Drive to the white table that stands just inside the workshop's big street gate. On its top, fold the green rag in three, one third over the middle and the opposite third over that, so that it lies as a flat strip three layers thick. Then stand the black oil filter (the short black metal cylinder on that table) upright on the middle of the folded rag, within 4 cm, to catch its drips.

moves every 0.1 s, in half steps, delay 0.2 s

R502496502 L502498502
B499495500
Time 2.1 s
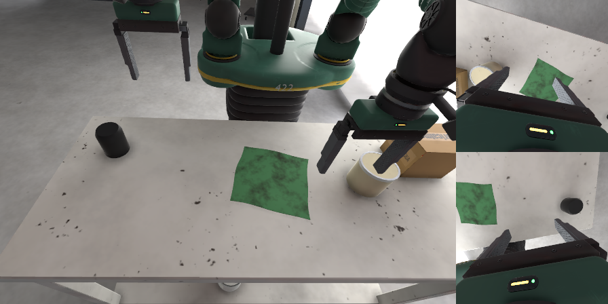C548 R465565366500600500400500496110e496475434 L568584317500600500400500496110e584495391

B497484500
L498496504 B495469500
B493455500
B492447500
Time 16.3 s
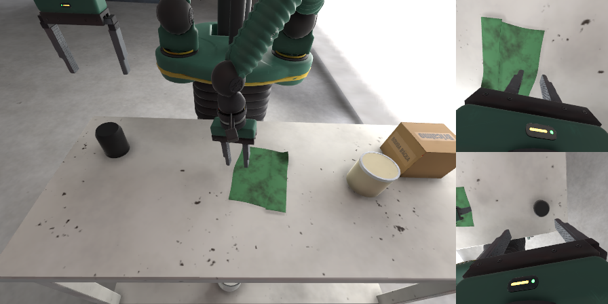C548 R427565370500600500400500496110e458475438 L513627351510599498403511523043e549503387

hold
hold
hold
L506506502
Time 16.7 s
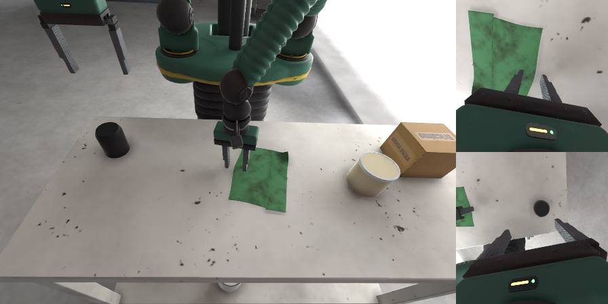C548 R427565370500600500400500496110e458475438 L513628351507600499403507523043e550503386

L510514502
L510516502
L506512502
L510506500
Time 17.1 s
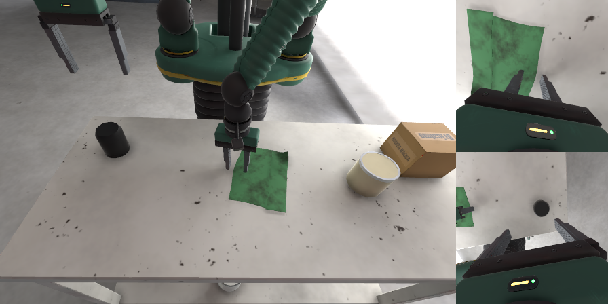C548 R427565370500600500400500496110e458475438 L514631350507600499403507523043e550505385

L518500498
L524500496
L526500496
L526498494
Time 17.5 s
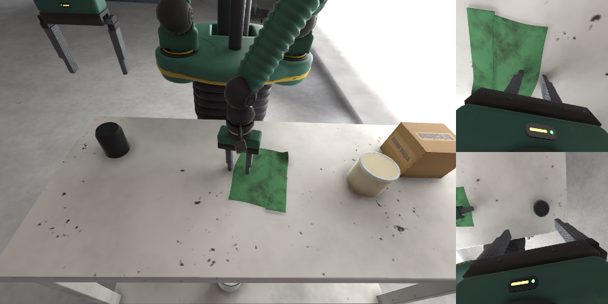C548 R427565370500600500400500496110e458475438 L516632350507600499403507523044e552505385

L524496494
L520490496
L516482500e516494504
L514478500
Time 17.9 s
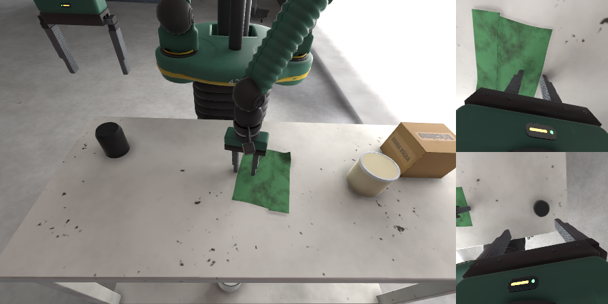C548 R428565370500600500400500496110e458475438 L521631349507600499403507523043e554504385

L514480500
L514484498
L514486498
L516486496
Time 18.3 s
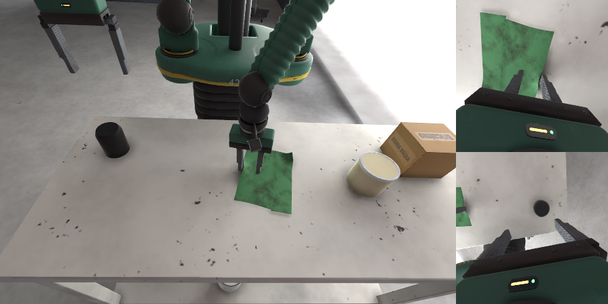C548 R427565370500600500400500496110e458475438 L524628348507600498403507523043e557502387

L516486498
L512492500
hold
L504508502
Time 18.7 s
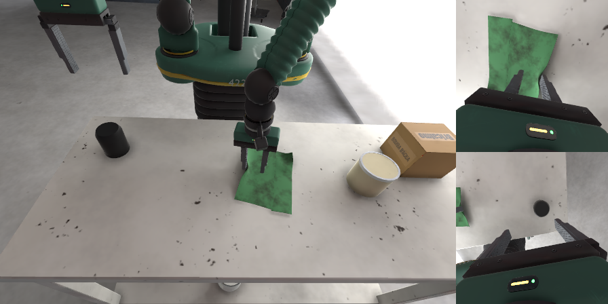C548 R427565370500600500400500496110e458475438 L526626348507600499403507523043e559501388

L502516502
L502520502
L500520502500500500479
L490512504
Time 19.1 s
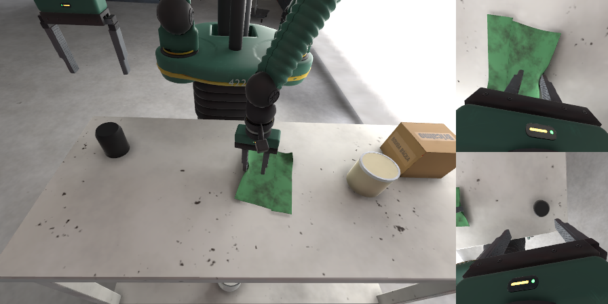C548 R427565370500600500400500496110e458475438 L527629348507600499403507523043e559502386

L480504506498500500464
L476498508
L478498510
L486498506
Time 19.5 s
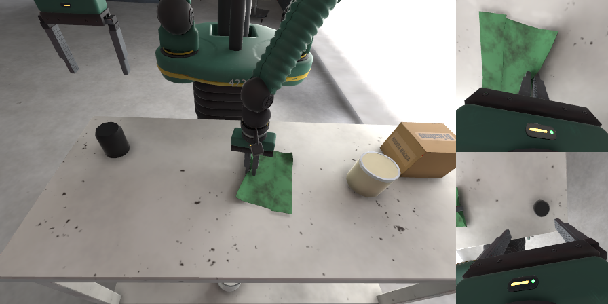C548 R427565370500600500400500496110e458475439 L523631348507600498403507523002e556504385

hold
hold
hold
hold
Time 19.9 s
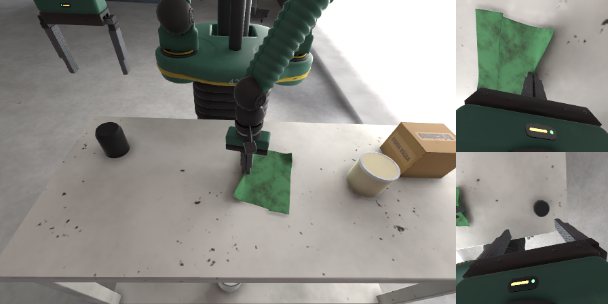C548 R427565370500600500400500496110e458475438 L521631349507600498403507523002e554504385

L506486500502500508500
L510474500504500516500
L518466498508500528500
L528466498510500534500
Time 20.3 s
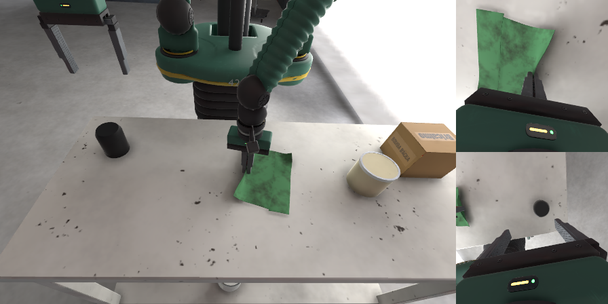C548 R427565370500600500400500496110e458475438 L522629349502600499403502523002e559502386

L536468494512500538500
L542470493510500540500
L546478491510500540500e632546514
L550486491510500540500
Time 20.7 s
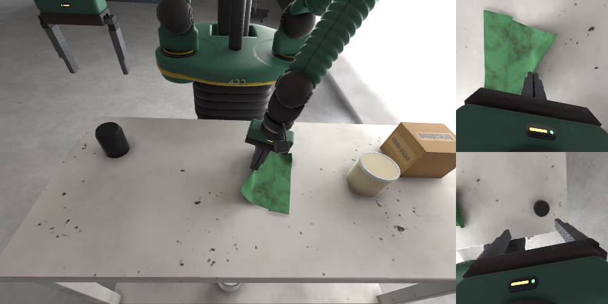C548 R428565370500600500400500496110e458475438 L528622347477597505405477523002e581504389

L550496489512500540500
L548502489510500540500
L544508491510500538500
L540512492510500538500
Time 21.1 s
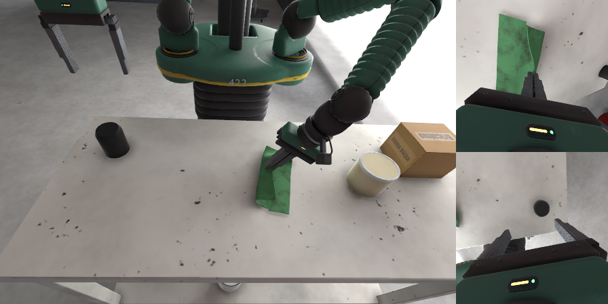C548 R428565370500600500400500496110e458475438 L538621345452587512416450520002e605518392

L532516494508500532500
L524516496506498526500
L512510500504500514500
L504502502
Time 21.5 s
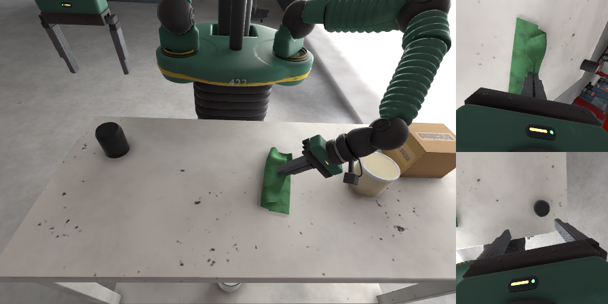C548 R428565370500600500400500496110e458475438 L546624343433572516430431517002e616535395

L498498502500500500500
hold
hold
hold
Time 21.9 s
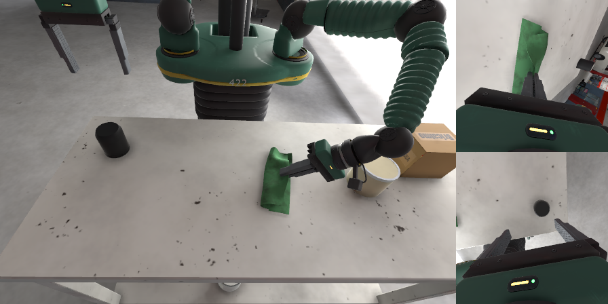C548 R428565370500600500400500496110e458475438 L546625343431571516431429516002e617537395

hold
L498496502
hold
hold
L498496502
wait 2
R494510500500504500500 L494492502500500500514
R488524500500508500500 L492484504
R484534498500510500500 L502476500
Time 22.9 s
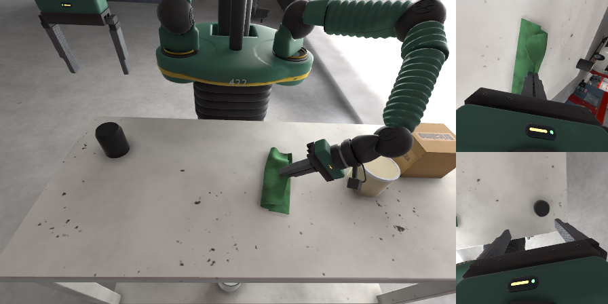C548 R428565370500600500400500496110e458475438 L546625343431571516431429516002e617536395

R482540498500510500500 L520470496500500498508
R480542498498512500500 L536462492496500488500
R480546496498514500500 L548456495494500480504
R478546496500516500500 L556450511494500476500
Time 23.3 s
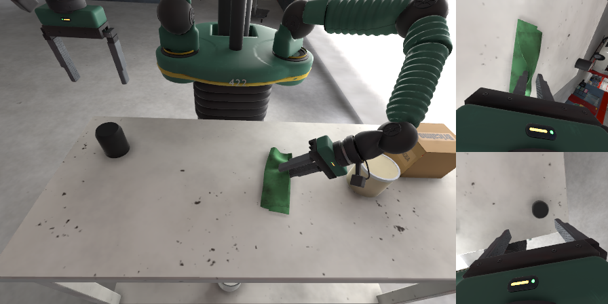C548 R425573369500600501400500503110e457475433 L548620342432572516430430516024e616531397

R478548498500516502500 L562450527496500478503e499434542
R480546498498516502500 L568446537496500478500e499432552
R482544498498516502500 L572444539494502478504e493430556
R484546498498514500500 L574442541494502476500e487428560
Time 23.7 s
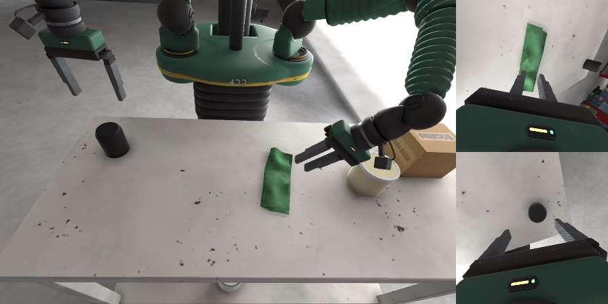C548 R420584367500600501401500514110e455477425 L560611345445582513420443519031e616516405

R486548498498508500500 L573442541496500476504
R486548498500504500500 L573442541496500476500
R488546498 L571442541494502478503
R492540498 L571442541496502478500
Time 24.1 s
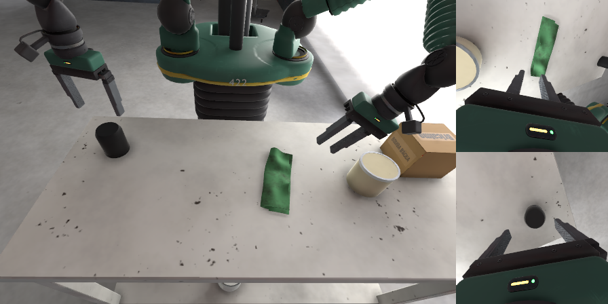C548 R417594367500600500403500522110e452479417 L576599353460591509411459521039e612501419

R496536500 L568444539496500478500
R498528502 L558452533496500482500
R498522504 L546464527498500486500
R500512502 L526478514500502492500
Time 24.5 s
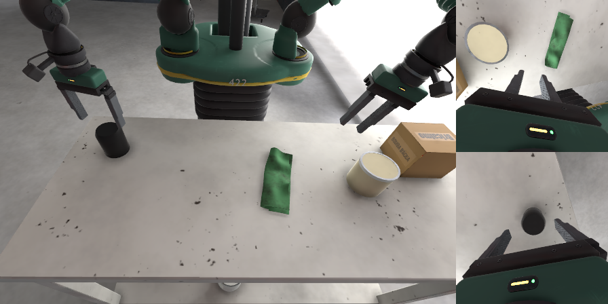C548 R416603366500600501403500523110e450482411 L590588361475597505406474522042e604490431

L510490506500502496503
Le506504500
hold
L498498502
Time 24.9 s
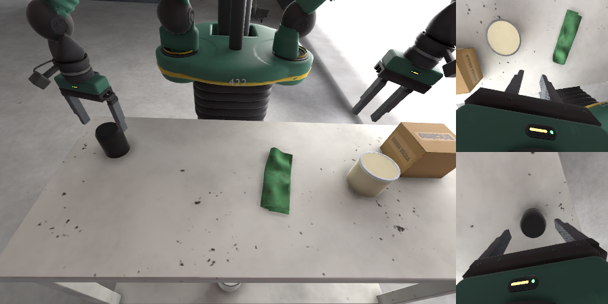C548 R416606366500600500403500523110e450482410 L595584363480598505405480523045e602488433

hold
hold
hold
hold
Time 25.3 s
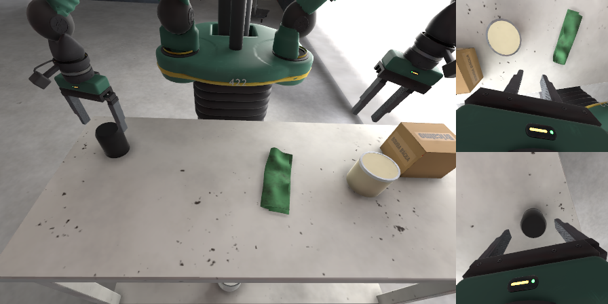C548 R416606366500600500403500523110e450482410 L595584363480598505405479523045e603489433

R500496504
hold
R498496504
hold
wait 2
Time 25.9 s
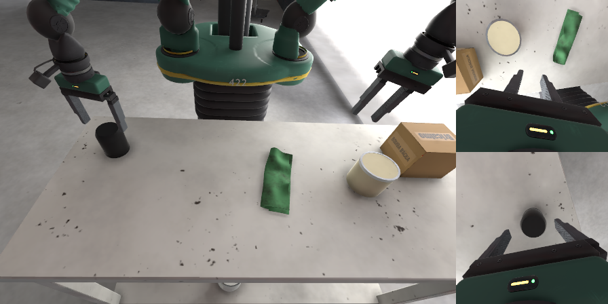C548 R416605366500600500403500523110e450482410 L595584363480598505405479523045e603489433

R496516512
R492536520
R492550518
R496556508
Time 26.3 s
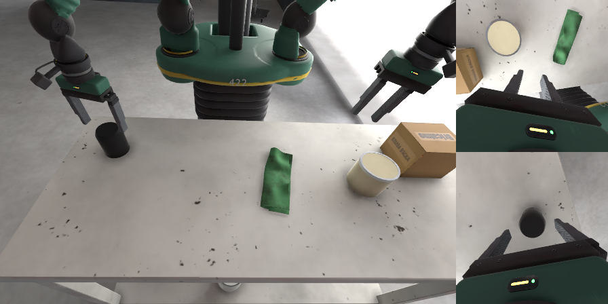C548 R415609368500600500403500523110e449483408 L595584363480598505405479523045e603489433

R500554502
R500546502
R500526502
hold
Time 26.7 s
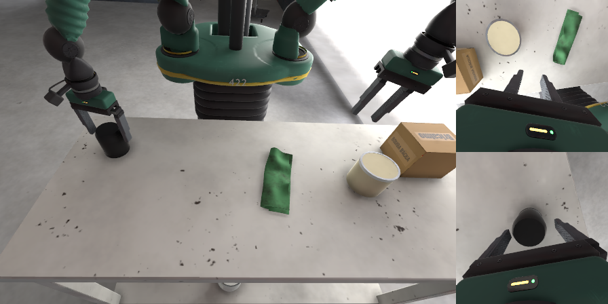C548 R415621369500600501403500523110e445488401 L595584363480598505405479523045e603489433

hold
hold
hold
R500500502498500500460
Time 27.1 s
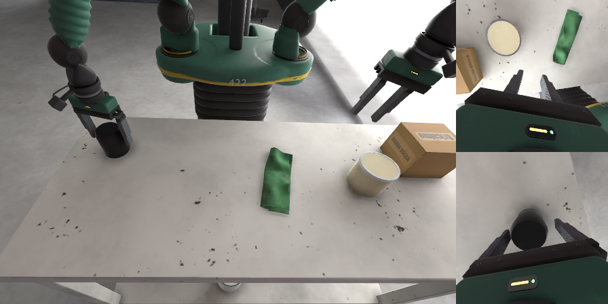C548 R415622369500600500403500523110e444488401 L595584363480598505405479523045e603489433

R500500502498500500460
R500500502500500500460
R500498502500500500460
R498498502500500500460
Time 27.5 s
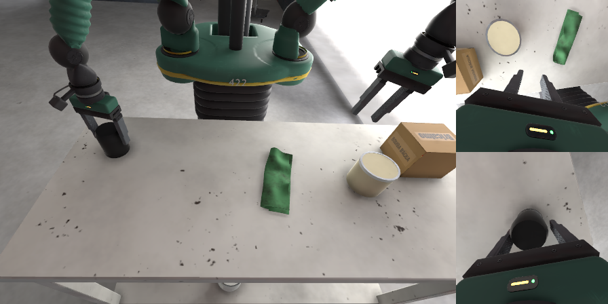C548 R415622369500600500403500523075e444488401 L595584363480598505405479523045e603489433

R500498502500500500490
R500498502500500500490
R500498502500500500490
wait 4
R508474500
R522452498
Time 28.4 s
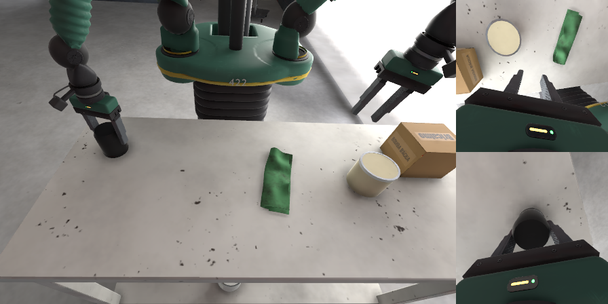C548 R415622369500600500403500523074e444488401 L595584363480598505405479523045e603489433

R548444493
R574450489
R590468485
R596484481
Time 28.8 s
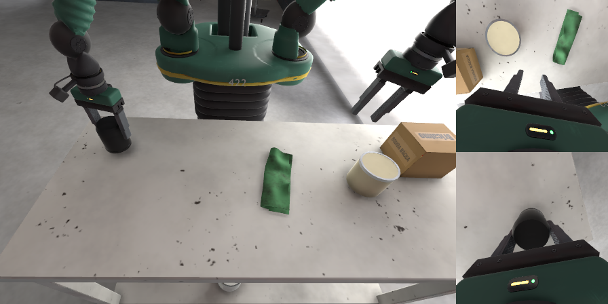C548 R424613367499600500403499523074e452483407 L595584363480598505405480523045e603489433

R598494481
R598496481
R598494481
R598494483
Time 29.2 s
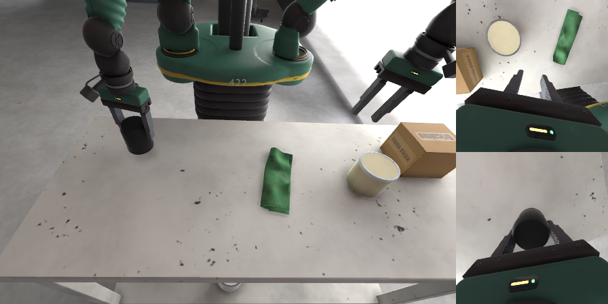C548 R444611363499600500403499523074e460481409 L595584363480598505405479523045e603489433

R598494483
R598496483
R598496481
R598496481
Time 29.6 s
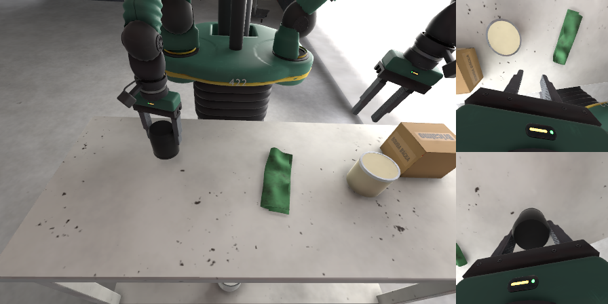C548 R465611359499600500403499523074e468482409 L595584363480598505405479523045e603489433

R598494481
R598494483
R596494483
R596494483
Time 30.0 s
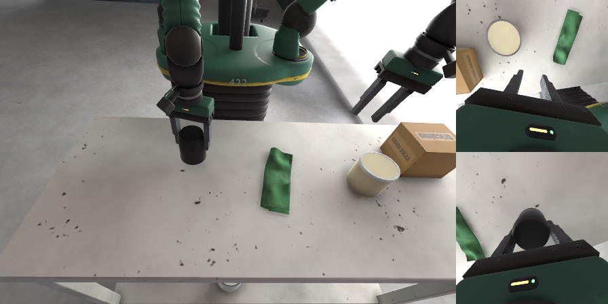C548 R486611355499600500403499523074e476484407 L595584363480598505405479523045e603489433

R596496481e534520482
R596496483e524524474
R596494483e522526472
R596494481e520528468
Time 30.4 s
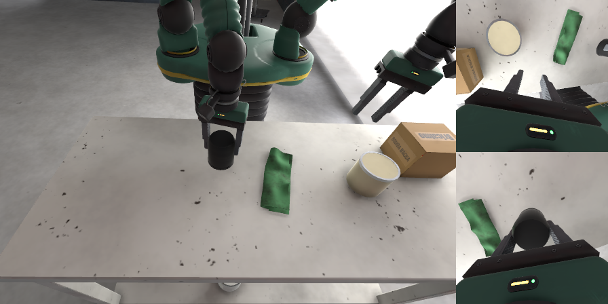C548 R507610351499600500403499523074e484488403 L595584363480598505405479523045e603489433

R596496483e520532464
R596496483e524538462
R596498483e524544462
R592500483e525548460
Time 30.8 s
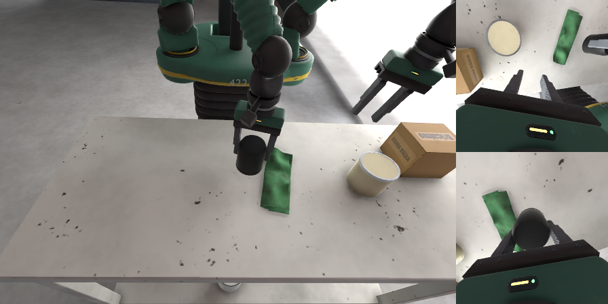C548 R527610347499600500403499523074e489495396 L595584363480598505405479523045e603489433

R574500485e520544464
R556498491e516536472
R530498496
hold
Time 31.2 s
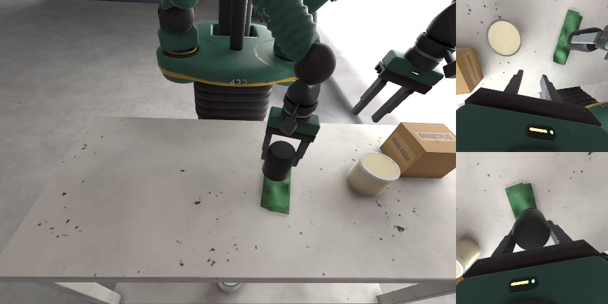C548 R544611344499600500403499523074e493504389 L595584363480598505405479523045e603489433

hold
hold
hold
hold
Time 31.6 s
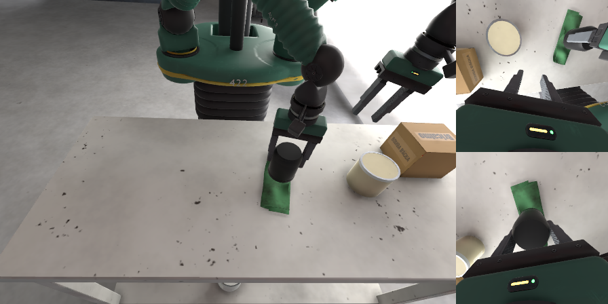C548 R545611344500600500403500523074e493505389 L595584363480598505405479523045e603489433

R494506502
R492516504
R492520504
R494518502
R498516502
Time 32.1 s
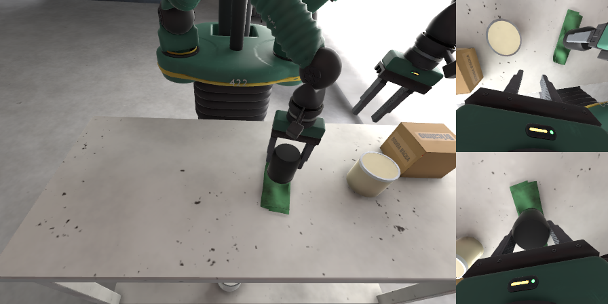C548 R545614344500600500403500523074e494506388 L595584363480598505405479523045e603489433

R498516502
R498514502
R498510502
R498506502
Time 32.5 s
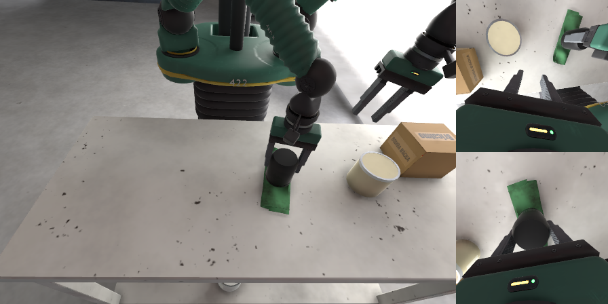C548 R544618344499600500403499523074e495508387 L595584363480598505405479523045e603489433

R498504504
hold
R498498502
hold
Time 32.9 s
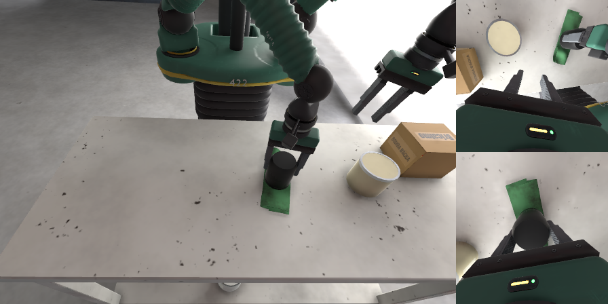C548 R545621344500600500403500523074e495508387 L595584363480598505405479523045e603489433

hold
hold
hold
R496494504
hold
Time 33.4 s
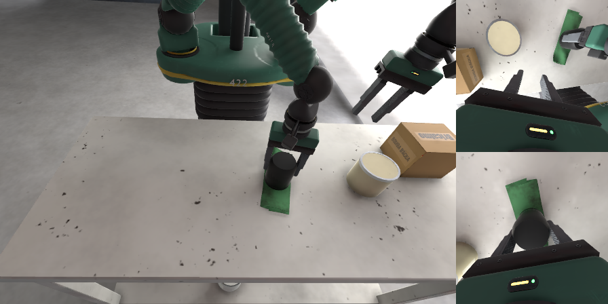C548 R545621344500600500403500523074e495509386 L595584363480598505405479523045e603489433

hold
hold
R498496502500500500521
hold
hold
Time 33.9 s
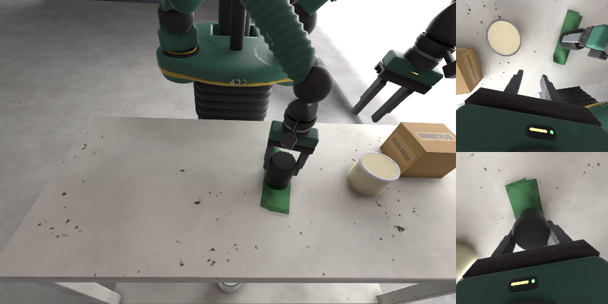C548 R544621344500600500403500523074e495508387 L595584363480598505405479523045e603489433

hold
hold
hold
R498496502500500500515
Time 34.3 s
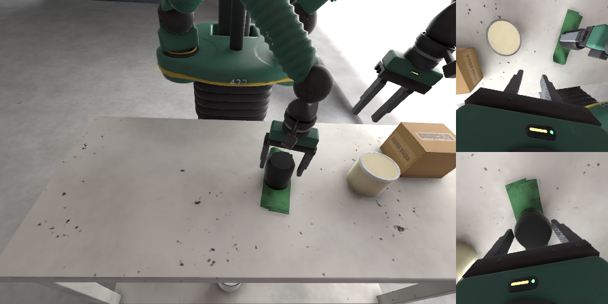C548 R544621344499600500403499523095e495508387 L595584363480598505405479523045e603489433

hold
hold
hold
R496496504
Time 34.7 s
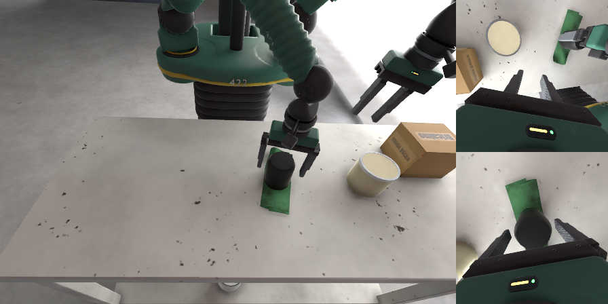C548 R544620344499600500403499523110e495508387 L595584363480598505405479523045e603489433

R496492502
R498478502
R500456502
R498430502
R498410502
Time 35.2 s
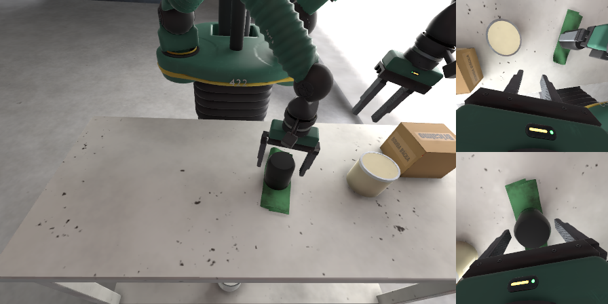C548 R544618344499600500403499523110e494506388 L595584363480598505405479523045e603489433

R488400508
R468404516
R444422527
R420448537
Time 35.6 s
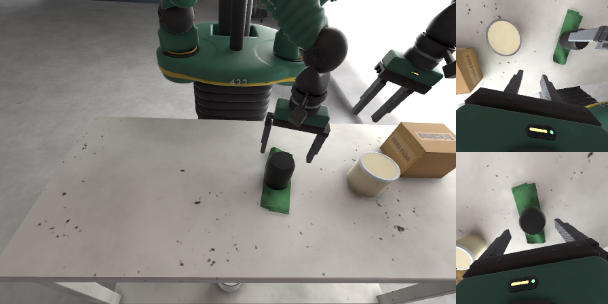C548 R543600345500600500403500523110e489497394 L595584363480598505405479523045e603489433

R405468545
R401474547
R409476541
R426480533
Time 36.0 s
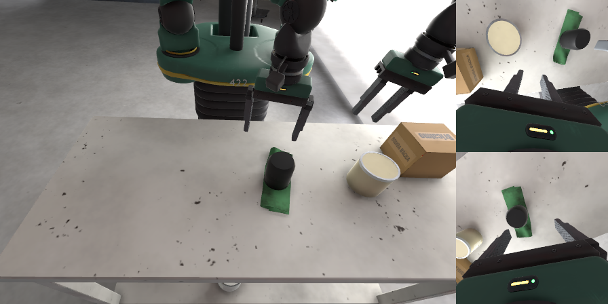C548 R527590352500600499403500523110e477485406 L595584363480598505405479523045e603489433

R450488525
R476494514
hold
hold
